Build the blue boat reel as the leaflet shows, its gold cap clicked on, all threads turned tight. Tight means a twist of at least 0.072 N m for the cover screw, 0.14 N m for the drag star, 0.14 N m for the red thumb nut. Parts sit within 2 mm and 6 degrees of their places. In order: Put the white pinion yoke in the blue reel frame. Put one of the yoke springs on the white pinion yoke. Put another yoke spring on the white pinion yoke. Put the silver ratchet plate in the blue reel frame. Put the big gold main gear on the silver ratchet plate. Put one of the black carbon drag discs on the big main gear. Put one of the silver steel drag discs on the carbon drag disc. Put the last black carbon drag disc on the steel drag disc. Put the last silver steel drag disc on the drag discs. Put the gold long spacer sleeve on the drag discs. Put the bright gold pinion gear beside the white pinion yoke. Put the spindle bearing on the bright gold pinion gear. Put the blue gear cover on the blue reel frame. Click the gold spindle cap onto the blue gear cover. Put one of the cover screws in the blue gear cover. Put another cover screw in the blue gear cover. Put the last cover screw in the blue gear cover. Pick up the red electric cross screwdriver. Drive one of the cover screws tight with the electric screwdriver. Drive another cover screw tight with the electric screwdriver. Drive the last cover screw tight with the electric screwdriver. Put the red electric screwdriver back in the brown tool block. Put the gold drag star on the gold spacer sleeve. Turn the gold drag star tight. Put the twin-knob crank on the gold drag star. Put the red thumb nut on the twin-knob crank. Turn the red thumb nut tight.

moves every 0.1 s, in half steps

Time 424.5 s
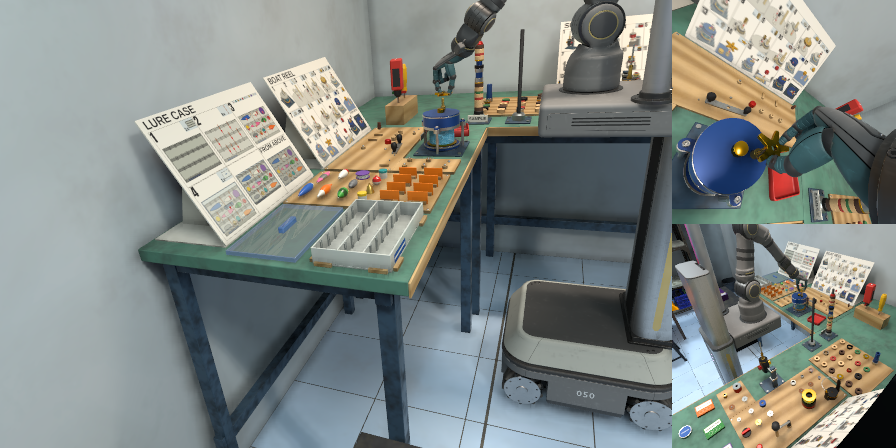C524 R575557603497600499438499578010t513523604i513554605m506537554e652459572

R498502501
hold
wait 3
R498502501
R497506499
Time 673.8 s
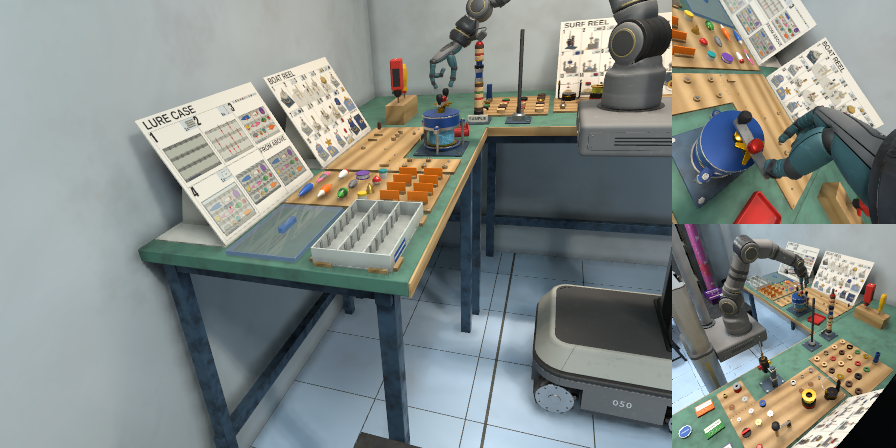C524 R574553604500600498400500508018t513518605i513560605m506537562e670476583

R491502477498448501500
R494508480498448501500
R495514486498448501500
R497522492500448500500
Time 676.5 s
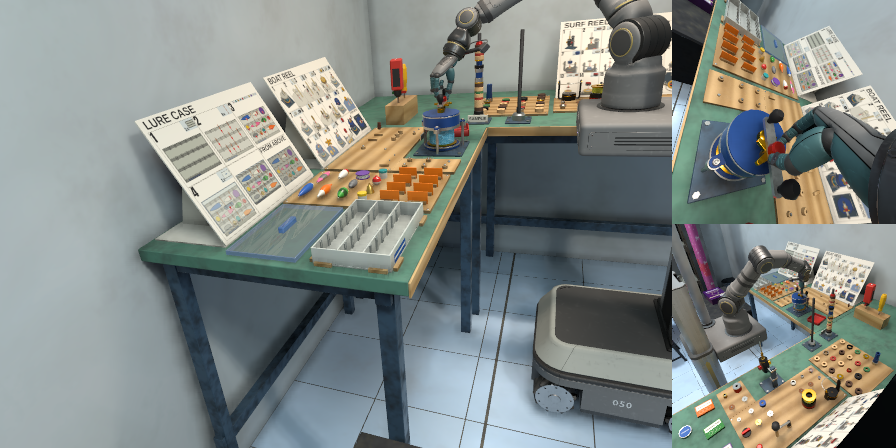C524 R573561599500600497408499461006t513527604i513552605m506537556e667486598

hold
Rm500500498
R500498500499502498500m500500498
R500498500500522500500
R500498500500544500500t504531485i506472485m500500498
R500500500500562500500
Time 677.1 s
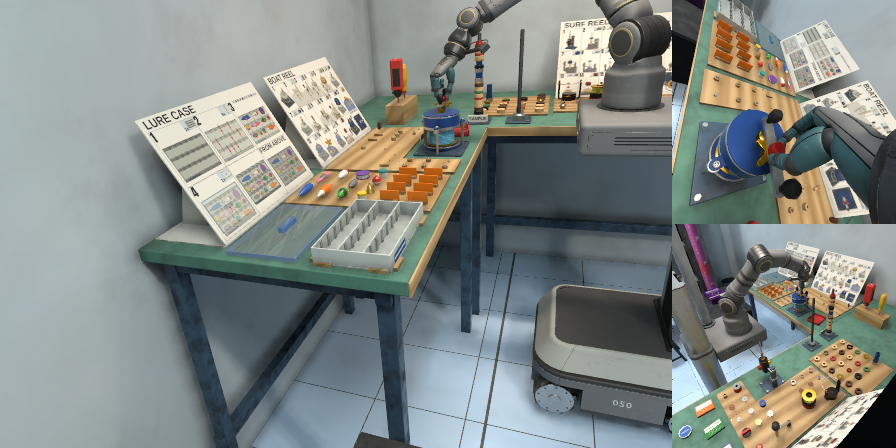C524 R573561599500600497405500469005t512527604i513552605m506537554e667484596

R500500500500572500500t505532484i506471484m500501499
R498500501500574500500t506534482i506469482
R498500501502576499500
R498500501502576499500t508534482i506469482
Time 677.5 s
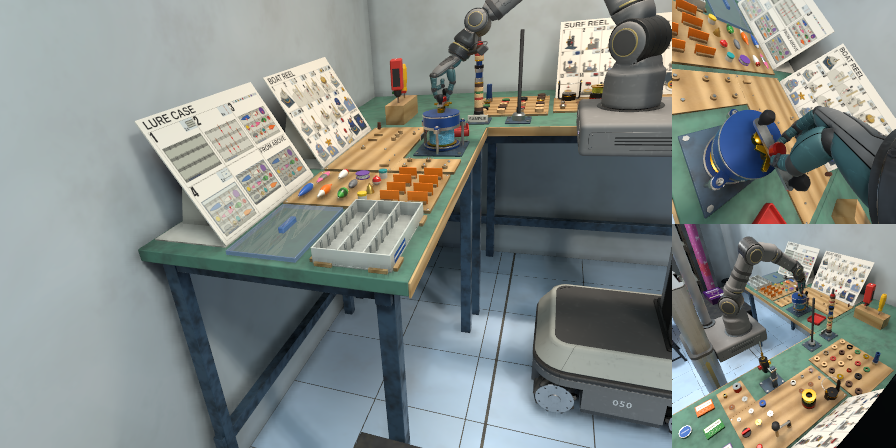C524 R573562600500600497400500507005t509527604i514552605m506538553e666478584

R501500502503576501500
R501498502501576502500
R501498502501576502500
R501498502501576502500t512534482
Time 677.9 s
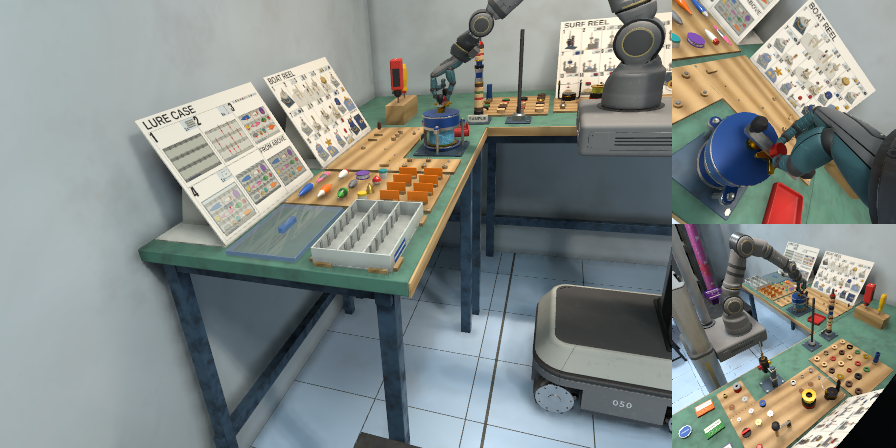C524 R573562600499600497411500546005t506528603i514551605m506538553e661474569

R499498503503574501500
R501498504503562501500t514533483i505470483
R501498504502548499500t515533482
R502498503502536499500
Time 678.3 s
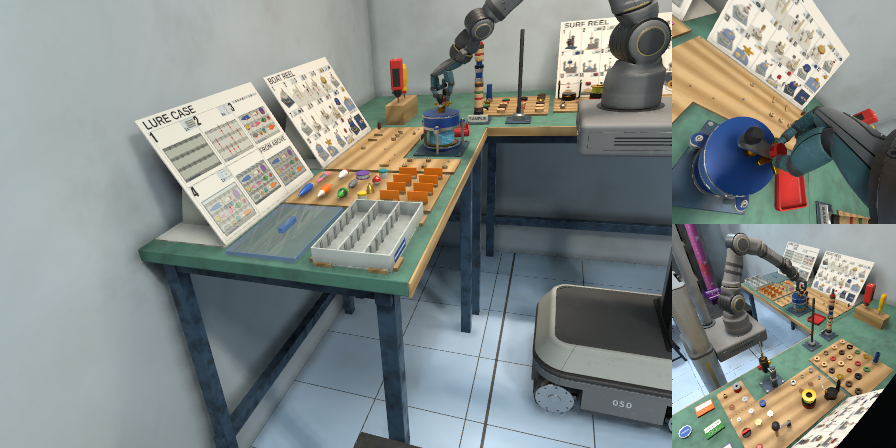C524 R573562601497600498432500573005t507527603i514551605m506538553e658475561

R502498503502530499500
R501498502502526499500
R501500502500500500500t514534481
hold
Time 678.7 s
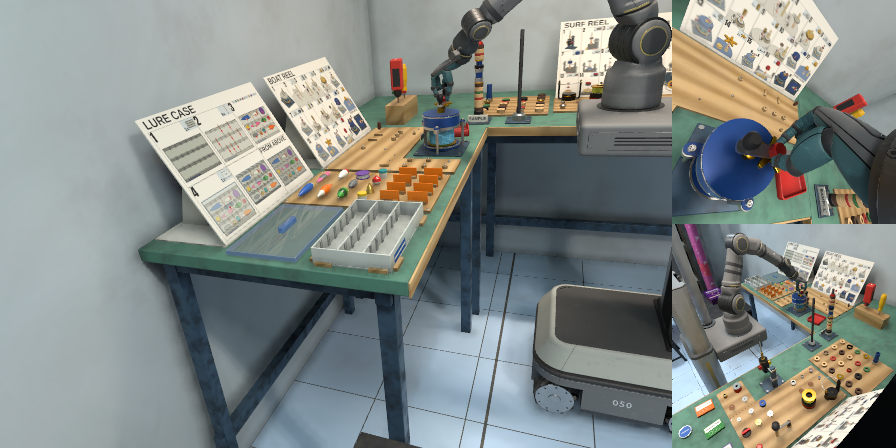C524 R573562601497600499442499581005t508527604i514552605m506538553e656476559

hold
hold
hold
R498496501500512500500t514535481
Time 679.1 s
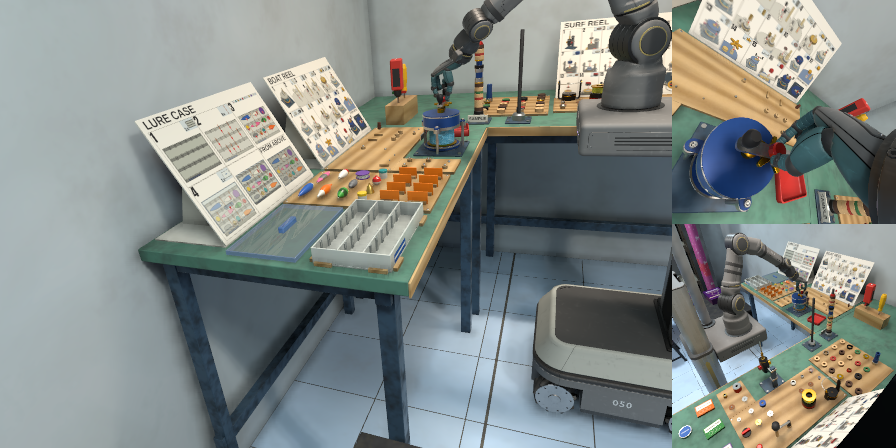C524 R573562601497600499438499578005t509527604i514552605m506538553e657475559

R498496501500526500500
R498496501500536500500
R497496499500538500500
R497496499500530500500
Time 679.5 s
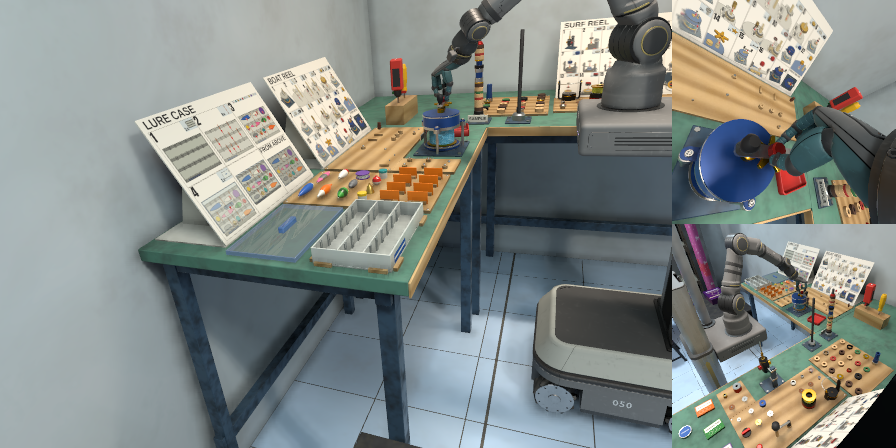C524 R574561602497600499450500587006t510527604i514552605m506538553e655476557

hold
hold
Rt514535480i506470483
hold
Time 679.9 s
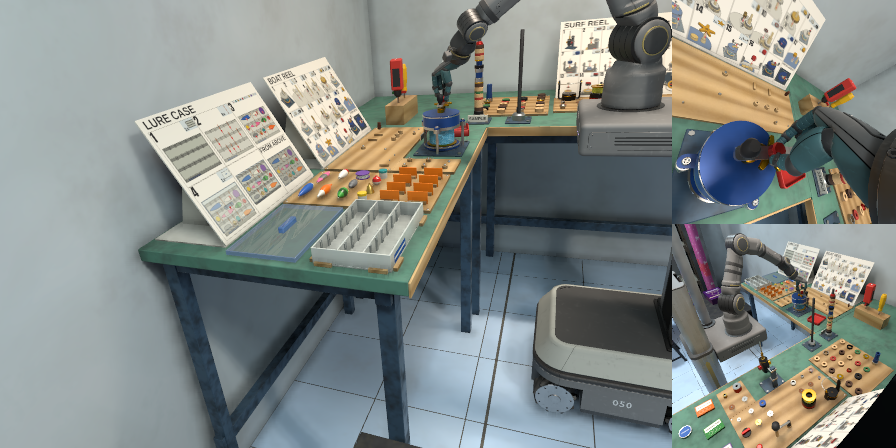C524 R574561602497600499457500590006t511527604i514552605m506538553e654477557

hold
R497496499500506500500i506471484
R497496499500510500500
R497496499500514500500
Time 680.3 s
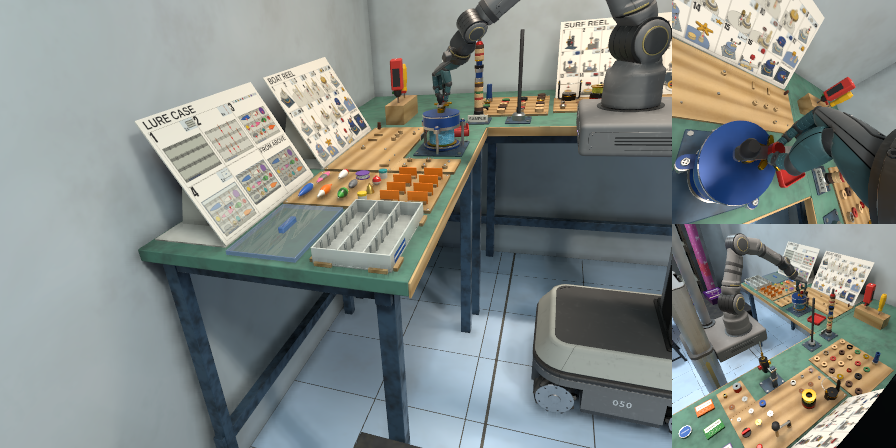C524 R574561602498600499459500591006t513526604i513552605m506538553e653477556

R497496499501514502500
R496496498501512502500
hold
hold
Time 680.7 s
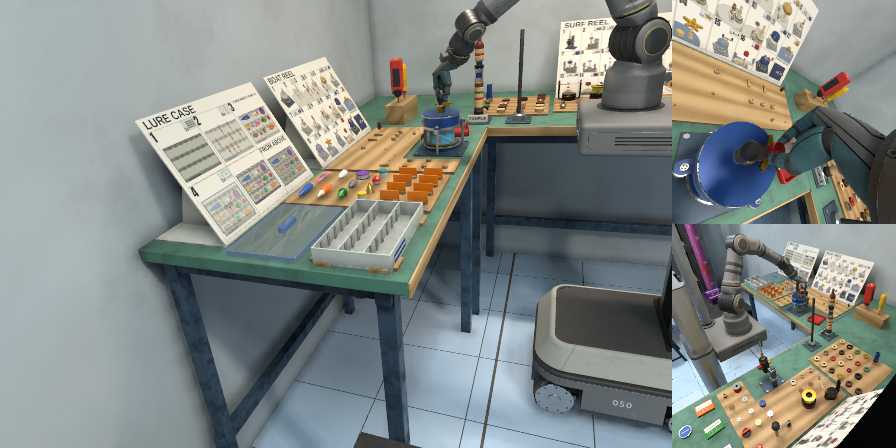C524 R574561602497600500464499593006t513527604i513552605m506538553e653478556

hold
hold
R497496499500504500500
R497496499500506500500
R497496499500508500500
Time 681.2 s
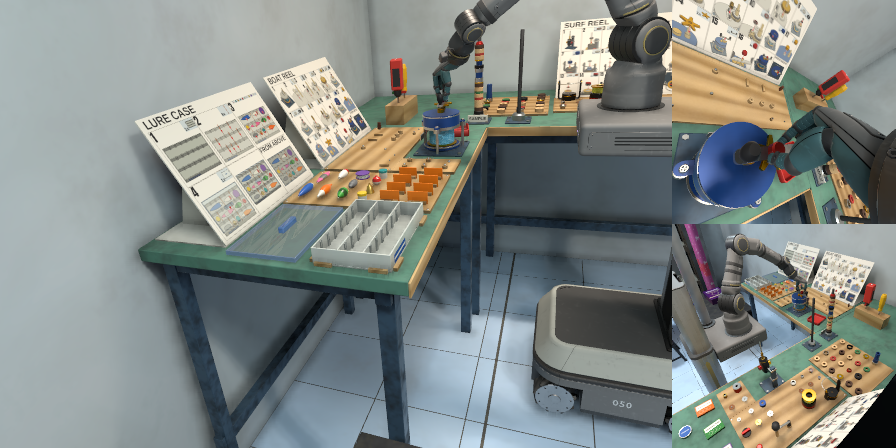C524 R574561602497600500466499594006t513527604i513552605m506538553e652478555

R497496499498510501500
hold
hold
R496496498500502500500
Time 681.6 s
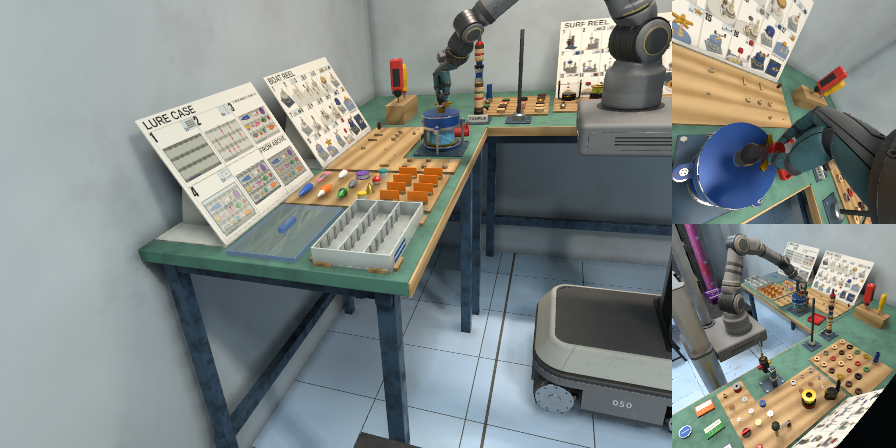C524 R574561602497600500470499595006t513527604i513552605m506538553e652478555

hold
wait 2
R500500500
hold
hold
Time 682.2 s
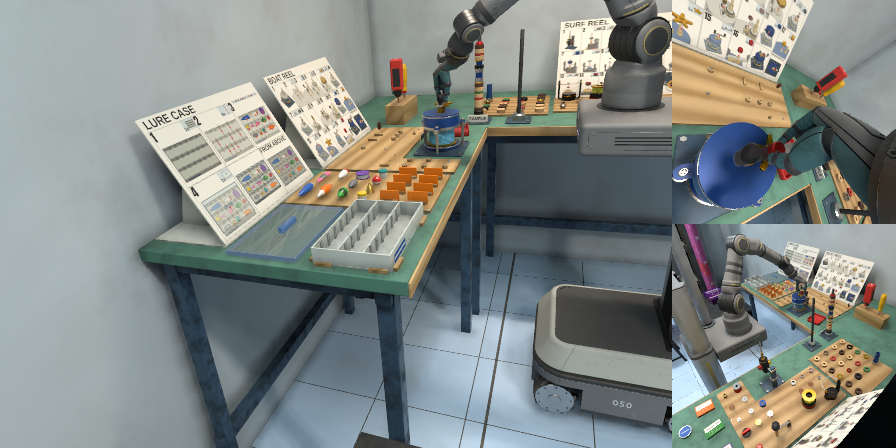C524 R574561602497600500470499595006t514527604i513552605m506538553e652478555

hold
Rt510534481
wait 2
R500500500
Rt508525489i504478490
Rt503508498i501493498
Rt500499500i500501500
Rt500499500
Rt501498500i500501500
